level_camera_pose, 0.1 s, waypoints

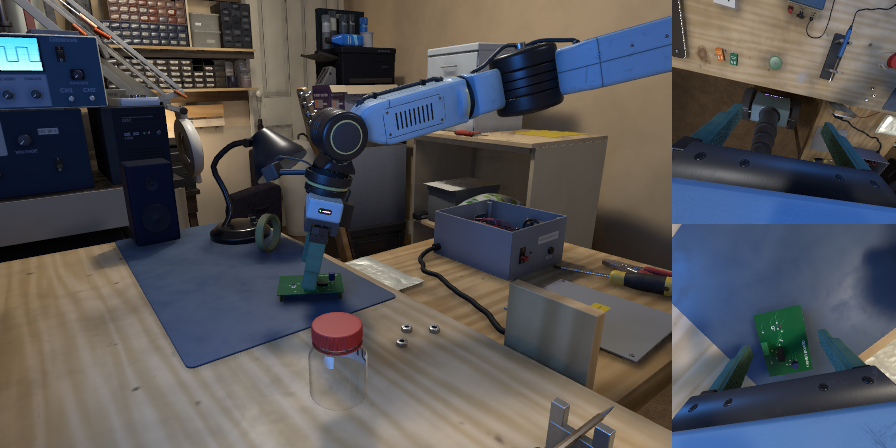R -48 260 636, -24 97 -1, -7 0 100, 92. L 340 -95 161, 0 100 0, -55 0 83, 110. Camera 303, -1 29 96, 100 2 0
R488565409476597499493500600092 L585476290500600500445500583110

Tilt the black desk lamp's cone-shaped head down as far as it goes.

R488555414476597499493499600080
